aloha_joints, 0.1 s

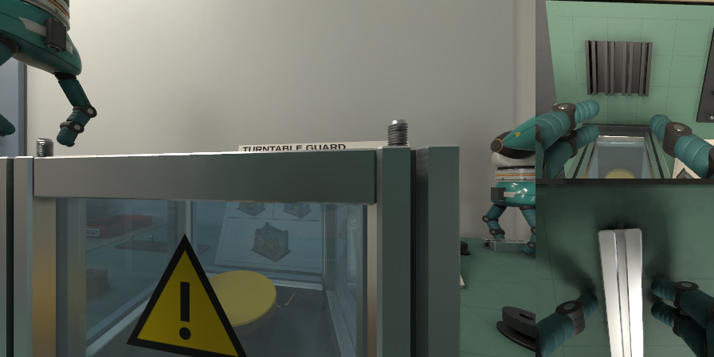R joints 94 95 -106 45 -54 74 -12, 420 -721 20, 0 0 -100, -91 41 0, 46, tips 0 -32 145, 12 31 146, -12 31 147. L joints 131 69 -84 94 -65 98 26, 497 194 237, -1 0 -100, 88 -48 -1, 43, tips 0 31 145, 12 -30 146, -12 -30 146. Torso joints 419. Base. Head -17 0. Camera 187 -27 173, 96 -30 0, -30 -96 0
[2.290, 1.208, -1.467, 1.636, -1.134, 1.713, 0.446, 0.34, 0.000, 0.031, 0.145, 0.012, -0.030, 0.146, -0.012, -0.030, 0.146, 1.649, 1.651, -1.850, 0.777, -0.948, 1.299, -0.201, 0.36, 0.000, -0.032, 0.145, 0.012, 0.031, 0.146, -0.012, 0.031, 0.147, 0.419, 0.000, 0.000, 0.000, -0.300, 0.000]

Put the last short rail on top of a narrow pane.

[2.290, 1.208, -1.467, 1.636, -1.134, 1.713, 0.445, 0.35, 0.000, 0.031, 0.145, 0.012, -0.029, 0.146, -0.012, -0.029, 0.146, 1.649, 1.652, -1.850, 0.777, -0.948, 1.299, -0.200, 0.32, 0.000, -0.028, 0.145, 0.012, 0.026, 0.146, -0.012, 0.026, 0.147, 0.419, 0.000, 0.000, 0.000, -0.297, 0.000]
